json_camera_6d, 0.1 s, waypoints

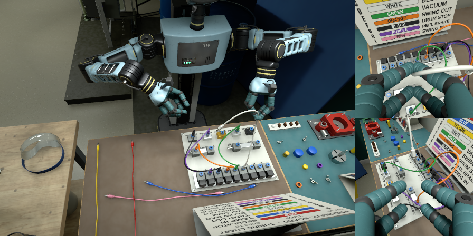R 16 -32 772, 77 53 36, -28 78 -56, 18, tips 19 -17 131, 19 17 131, -19 17 131, -19 -17 131. L 285 -12 749, -7 94 34, -100 -9 3, 0, tips 19 5 131, 19 -6 131, -19 -6 130, -19 6 130. Base. Camera 1786, 3 -57 -82
{"right": {"position": [0.016, -0.032, 0.772], "rotation": [0.580, -0.326, -0.747, -0.279, 0.782, -0.558], "gripper": 0.018, "thumb": [0.019, -0.017, 0.131], "index": [0.019, 0.017, 0.131], "middle": [-0.019, 0.017, 0.131], "ring": [-0.019, -0.017, 0.131]}, "left": {"position": [0.285, -0.012, 0.749], "rotation": [-0.060, 0.337, -0.940, -0.996, -0.089, 0.031], "gripper": 0.000, "thumb": [0.019, 0.005, 0.131], "index": [0.019, -0.006, 0.131], "middle": [-0.019, -0.006, 0.130], "ring": [-0.019, 0.006, 0.130]}, "base": [0.000, 0.000, 0.000]}

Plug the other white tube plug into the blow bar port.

{"right": {"position": [0.070, -0.061, 0.763], "rotation": [0.501, -0.195, -0.843, -0.563, 0.666, -0.489], "gripper": 0.018, "thumb": [0.019, -0.017, 0.131], "index": [0.019, 0.017, 0.131], "middle": [-0.019, 0.018, 0.131], "ring": [-0.019, -0.018, 0.131]}, "left": {"position": [0.285, -0.013, 0.749], "rotation": [-0.058, 0.323, -0.945, -0.996, -0.089, 0.030], "gripper": 0.000, "thumb": [0.018, -0.004, 0.126], "index": [0.019, 0.008, 0.124], "middle": [-0.019, 0.005, 0.124], "ring": [-0.019, -0.006, 0.124]}, "base": [0.000, 0.000, 0.000]}
